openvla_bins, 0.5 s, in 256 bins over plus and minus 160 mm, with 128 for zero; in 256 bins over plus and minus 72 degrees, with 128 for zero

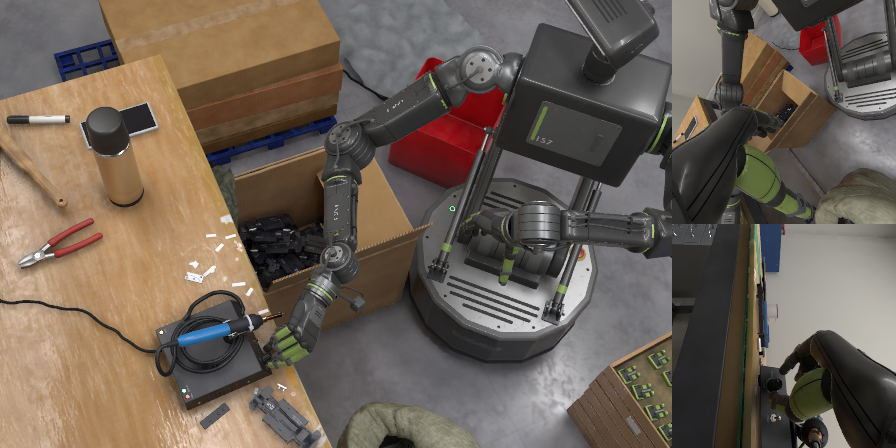R -124 251 1635, -82 53 21, 18 59 -78, 14, tips 15 27 124, 15 67 125, 7 45 72, -10 41 65, -22 40 59. L 289 56 1572, -14 68 72, 21 73 -65, 96, tips 15 12 123, 21 -106 124, 4 -107 126, -13 -107 122, -28 -104 102. Camera 2335, 5 -49 -87

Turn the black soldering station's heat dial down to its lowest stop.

127 128 130 96 149 135 37 128 128 128 128 128 128 127 127 129 128 127 128 128 127 128 128 128 128 128 128 128 255 128 128 128 128 128 128 128 128 128 128 128 128 128 128 128
